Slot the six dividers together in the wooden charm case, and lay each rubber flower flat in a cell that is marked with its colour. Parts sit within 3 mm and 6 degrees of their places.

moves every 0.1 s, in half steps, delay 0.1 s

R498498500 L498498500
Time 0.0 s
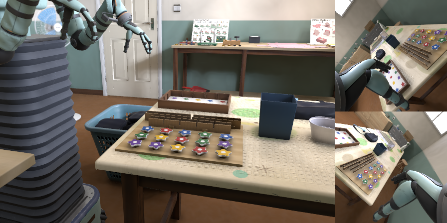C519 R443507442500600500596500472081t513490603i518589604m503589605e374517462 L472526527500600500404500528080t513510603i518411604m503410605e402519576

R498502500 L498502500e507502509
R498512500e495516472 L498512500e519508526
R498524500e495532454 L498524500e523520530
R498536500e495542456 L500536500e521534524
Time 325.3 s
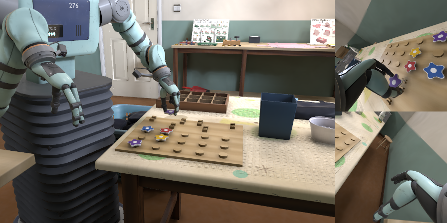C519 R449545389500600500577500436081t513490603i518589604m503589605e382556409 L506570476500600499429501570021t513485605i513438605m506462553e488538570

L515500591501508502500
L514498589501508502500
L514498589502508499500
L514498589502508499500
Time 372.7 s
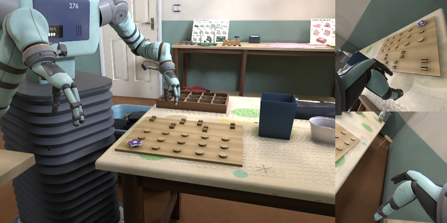C519 R449545390500600500577500436081t513490603i518589604m503589605e383556409 L506571500496600498442499582027t513489604i513433605m506464562e469529589

L479500411500504500500
L473498412500504500500
L468496412499504498500
L465496414499504498500
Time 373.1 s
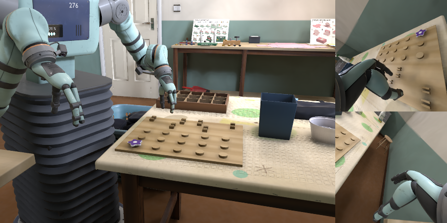C519 R449545389500600500577500436081t513490603i518589604m503589605e382556409 L501571477497600499445500584027t513489604i513433605m506464562e478546566

L464496417502504499500
L461496416502504499500
L457496416499504498500
L455496417499504498500
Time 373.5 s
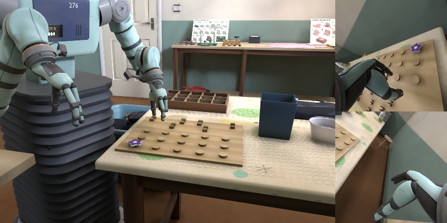C519 R449545389500600500577500436081t513490603i518589604m503589605e382556409 L493571458498600500447499585027t513489604i513433605m506464562e477555545

L454496420500504500500
L457498428500504500500
L462504439499504498500
L468508452
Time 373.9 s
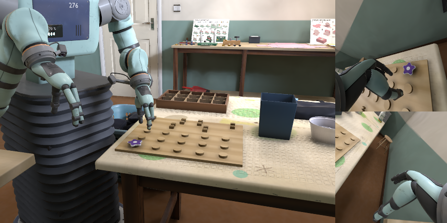C519 R449545389500600500577500436081t513490603i518589604m503589605e382556409 L483572441499600500450499587027t513489604i513433605m506464562e474558528

L476510466
L485508478e508498482
L491506489498502501500
L498502497
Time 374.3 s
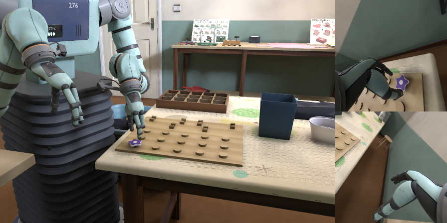C519 R449545389500600500577500436081t513490603i518589604m503589605e383556409 L479574434500600500451500587027t513489604i513433605m506464562e474558523

hold
L498496501500500500500
hold
hold
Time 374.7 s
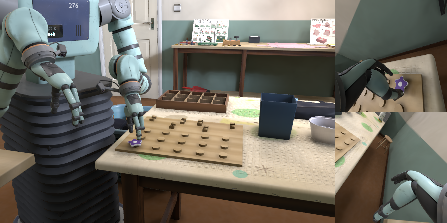C519 R449545389500600500577500436081t513490603i518589604m503589605e383556409 L479575434499600500451500587027t513489604i513433605m506464562e474558523

hold
L499498503
hold
L500498504
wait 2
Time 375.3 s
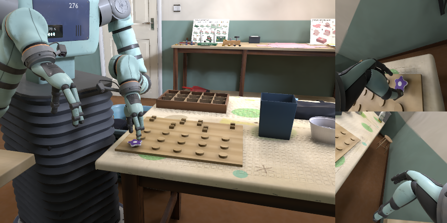C519 R449545389500600500577500436081t513490603i518589604m503589605e383556409 L479575434499600500451500587027t513489604i513433605m506464562e474558523

hold
L501502502t500502500i500498500
L501506502499502498500e512496505
L501510502
L501512502
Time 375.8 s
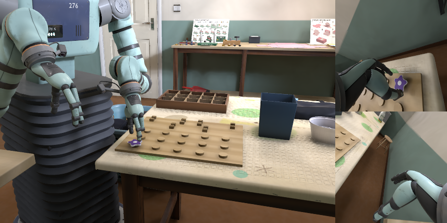C519 R449545389501600500577500436081t513490603i518589604m503589605e383556409 L479576434500600500452500588029t513490604i513432605m506464562e476557525

L498514501
L498516501
L498512501
L499508503
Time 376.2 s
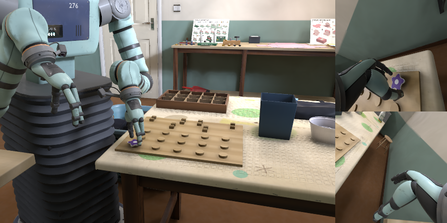C519 R449545389500600500577500436081t513490603i518589604m503589605e383556409 L479580434500600500452500588030t513490604i513431605m506464562e476557526

hold
hold
L498498501
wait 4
L498496501
hold
L500496500
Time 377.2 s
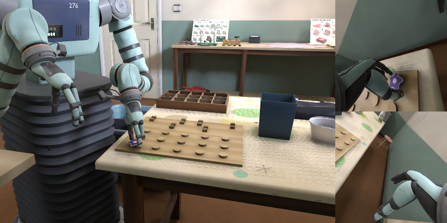C519 R449545389500600500577500436081t513490603i518589604m503589605e383556409 L479581434500600500452500588030t513490604i513431605m506464562e476557526

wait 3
Lt500494500i500505500
hold
Li500505500
Lt500499500i500502500
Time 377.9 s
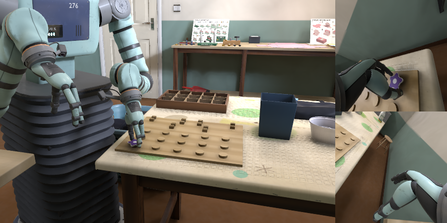C519 R449545389500600500577500436081t513490603i518589604m503589605e383556409 L479581434500600500452500588024t513486604i513435605m506464562e476557526

Lt500497500i500504500m500500499
Lt500496500m500500498
Lm500500497
Lt500495499i501505499
Lm500500498
L498496501m500500498
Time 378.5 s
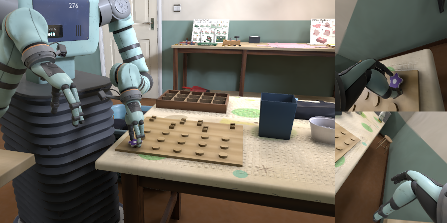C519 R449545389500600500577500436081t513490603i518589604m503589605e383556409 L479581434500600500452500588023t513486604i513436605m506464559e476557526

L498492501t500495500
L499484503
L501476506
L502470512
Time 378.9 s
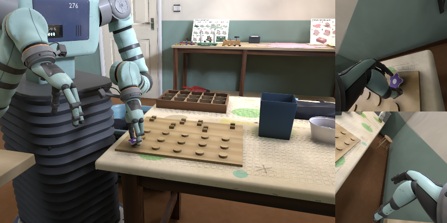C519 R449545389500600500577500436081t513490603i518589604m503589605e383556409 L479578434500600500452500588023t512486605i513437605m506464558e475558525

L508466523t501494499i500505500m500499499
L518466536e511496519
L524470546t501494499i500506499m500500499
L530480557500498500500t501493499i501507499m500500499
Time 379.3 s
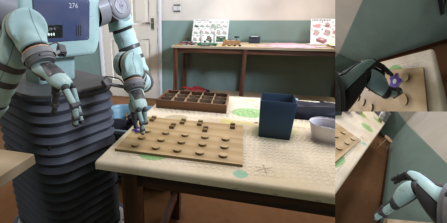C519 R449545389501600500577500436081t513490603i518589604m503589605e383556409 L483571441500600499452501588023t513485604i513436605m506463557e477557530

L536490567i501508499m500500498
L538496575502498499500t500491499i501508499m500500498
L539500579502498499500m500500498
L539500584m500499498e519466593
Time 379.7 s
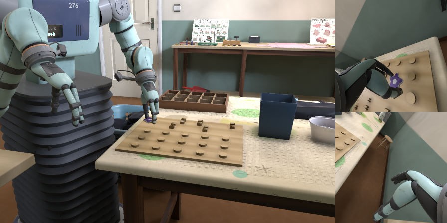C519 R449545389501600500577500436081t513490603i518589604m503589605e383556409 L491571457500600500451500587022t513485605i513437605m506463555e479554547

L537498585500498500500
L534496584
L533496585
L531496586502498499500
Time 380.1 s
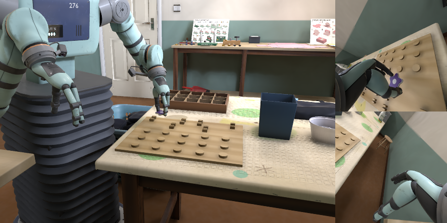C519 R449545389500600500577500436081t513490603i518589604m503589605e383556409 L500570476500600499450501587022t513484605i513437605m506462553e481543569

L525496585
L524496586500498500500
L524498590500496500500
L522498591
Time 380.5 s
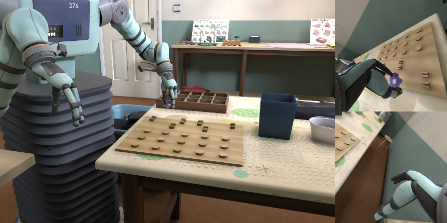C519 R449545390500600500577500436081t513490603i518589604m503589605e383556409 L506570496500600499448500586022t513484605i513437605m506462553e476527588

L517498587e459428561
L513500587502498499500
L510502589
L508502590
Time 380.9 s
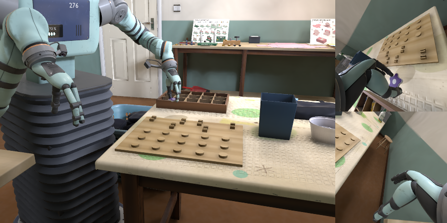C519 R449545390500600500577500436081t513490603i518589604m503589605e382556409 L509570515500600500447500585022t513484605i513437605m506462553e467510600

L506500591500498500500
L502498591
L500498592502498499500e467422519
L499498591502498499500e459442512
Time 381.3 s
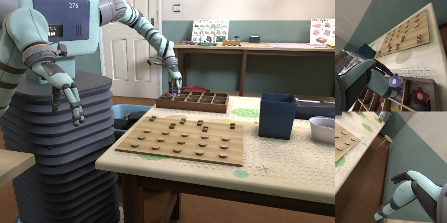C519 R449545390500600500577500436081t513490603i518589604m503589605e382556409 L510570536500600499446500584022t513484605i513437605m506462553e459491606

Re500500500 L497498592502496499500e448466509
L496498590e432498507
Re495494499 L494498582e423526503
L492502567e433540495
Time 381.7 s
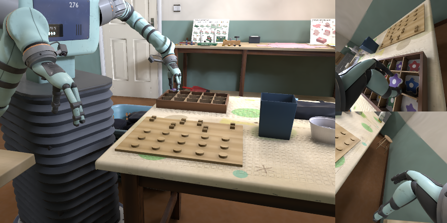C519 R449545390500600500577500436081t513490603i518589604m503589605e382555409 L510570555500600500445500583022t513484605i513437605m506462553e445489608

L495504551500500500500e449540492
Re500500500 L497506534e466532492
L498504520e480524493
Re503504501 L499500510
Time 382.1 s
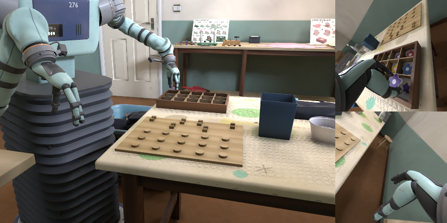C519 R449545390500600500577500436081t513490603i518589604m503589605e383556409 L509572564500600499445500583022t513484605i513437605m506462553e437497606

hold
hold
hold
Lt502492499m500500499
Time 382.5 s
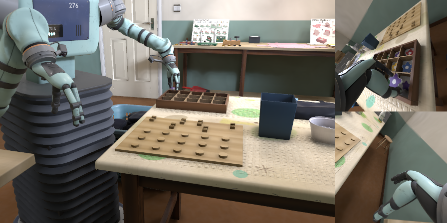C519 R449545390500600500577500436081t513490603i518589604m503589605e383556409 L509572564500600500445500583022t513484605i513437605m506462553e437497606

hold
hold
hold
hold
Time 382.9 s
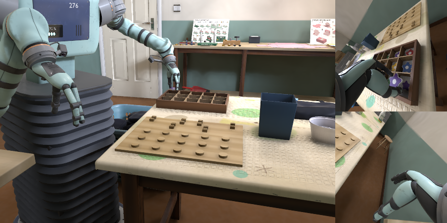C519 R449545390500600500577500436081t513490603i518589604m503589605e383556409 L509572564500600500445500583022t514484605i513437605m506462552e437497606

L497496499
hold
L497496499
Lt499493499i500508499
hold
L496496500
L495500499498498501500e491512496
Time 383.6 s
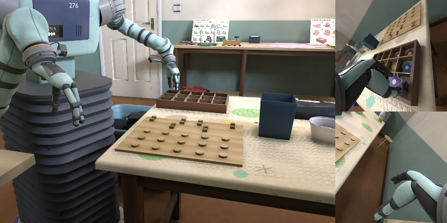C519 R449545390500600500577500436081t513490603i518589604m503589605e383556409 L509572564500600500445500583022t513484605i512437605m506462552e436497606

Re499500498 L493502500498498504500e490520494
L493504500498498504500
L491506501e490518494
L494506501498500501500
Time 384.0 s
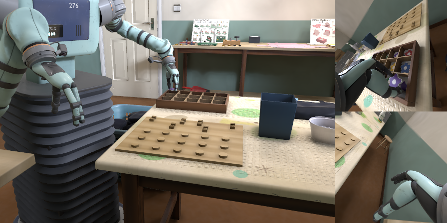C519 R449545390500600500577500436081t513490603i518589604m503589605e382556409 L508574564498600498444500583022t513484605i512437605m506462552e434501605

L497504499
hold
L497498499
hold
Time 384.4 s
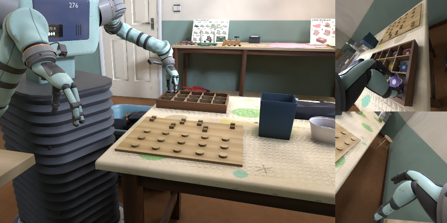C519 R449545390500600500577500436081t513490603i518589604m503589605e382556409 L508575564497600497444501583022t513484605i512437605m506462552e434502604

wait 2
Lt500496499i501504499
Lt500499500i500501500
Lt500501500i500499500
Lt500502500i500498500
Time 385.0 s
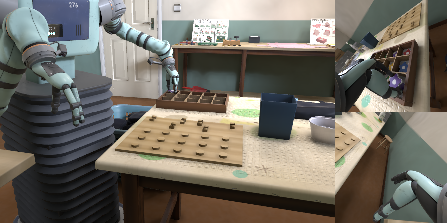C519 R449545390500600500577500436081t513490603i518589604m503589605e382556409 L508575564497600497444501583023t513485605i512436605m506462552e434502604

Lt500502500i500498500
Lt500503500i500497500
Lt500504500i500498500
Li500499500
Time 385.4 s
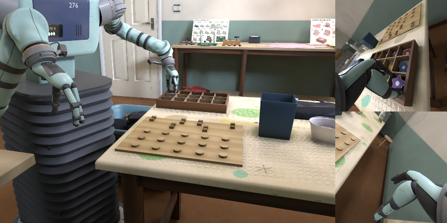C519 R449545390500600500577500436081t513490603i518589604m503589605e382556409 L508575564497600497444501583026t513486605i512433605m506462552e434502604

Lt501504500
Lt501504500
Lt501505500
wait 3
Lt502505501
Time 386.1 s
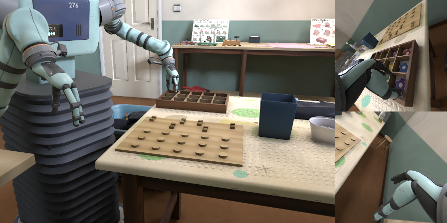C519 R449545390500600500577500436081t513490603i518589604m503589605e382556409 L508575564497600498444501583028t512488604i512433605m506462552e434502604

hold
L497492499
L497486499
L497480499t500501500m500501502e496496500
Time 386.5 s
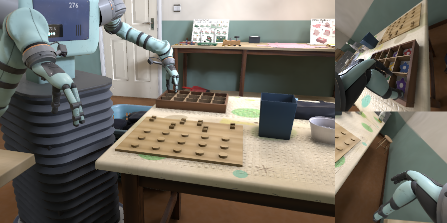C519 R449545390500600500577500436081t513490603i518589604m503589605e382556409 L508574564497600498444500583031t514491605i512433605m506462552e434501604

Re503502501 L498476501t499497499m500501506e492500498
L498482501m500501507
Lm500501506
Lt499499500m500500504
